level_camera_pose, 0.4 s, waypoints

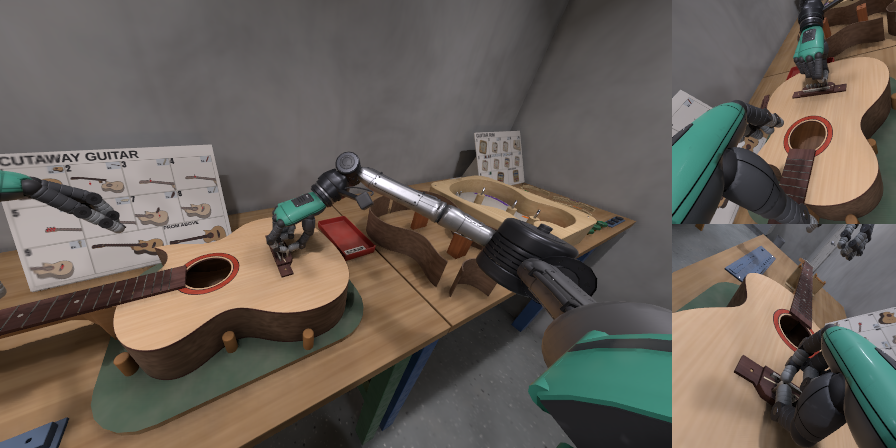R -87 318 377, -22 97 -11, -86 -25 -44, 0, tips 17 39 107, 18 56 109, 7 44 63, -10 42 57, -22 41 52. L -327 199 213, 27 96 7, -50 20 -84, 96, tips 15 12 123, 21 -106 124, 4 -106 125, -13 -107 122, -28 -104 102. Base. Camera 1301, 3 54 84, 100 -6 0
R478580344478597489414475456000t500500500i500500500m500500500r500500500l500500500 L418550303527596507450520416096t500500500i500500500m500500500r500500500l500500500 B500500500

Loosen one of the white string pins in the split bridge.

R478580344478597489414475456004t500494500i499506500m500500503r500499502l500499502
